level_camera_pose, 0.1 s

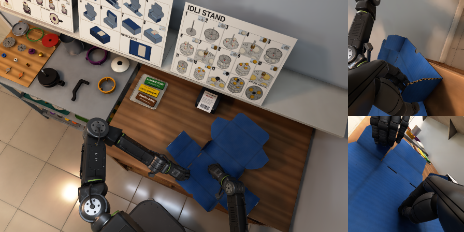R 186 1309 195, -10 98 14, -58 -17 79, 0, tips 10 41 102, 16 38 104, 3 40 103, -11 42 102, -23 44 92. L 36 1269 187, 29 91 31, -75 1 66, 32, tips 13 -17 105, 17 -61 105, 3 -61 105, -11 -61 102, -23 -62 91. Base. Camera 2122, 0 93 36, 100 0 0
R547827299490598514442483579000t500500500i500500500m500500500r500500500l500500500 L509817297529591531425501566032t500500500i500500500m500500500r500500500l500500500 B500500500

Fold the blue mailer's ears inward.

R547830299490599513442483580000t504514493i501491496m501496499 L509817297529591531425501566024t500496500i500504500m500504500r500504500l500505500
